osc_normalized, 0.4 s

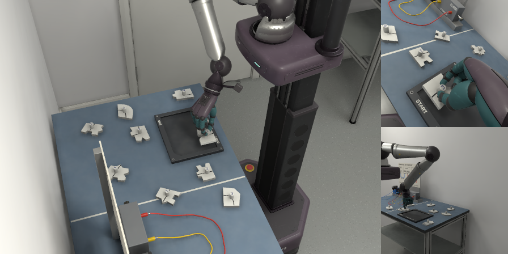R 290 23 78, -4 20 -98, 93 36 3, 1, tips 15 38 123, 19 63 125, 6 43 74, -10 40 66, -22 39 60. Camera 854 1058 1378, -29 -61 -74, -90 43 0

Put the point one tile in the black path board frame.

[0.001, 0.000, -0.061, 0.000, 0.000, 0.000, 1.00, 0.000, 0.000, 0.000, 0.000, 0.000, 0.000, 0.000, 0.000, 0.000, 0.000, 0.000, 0.000, 0.000, 0.000, 0.000]
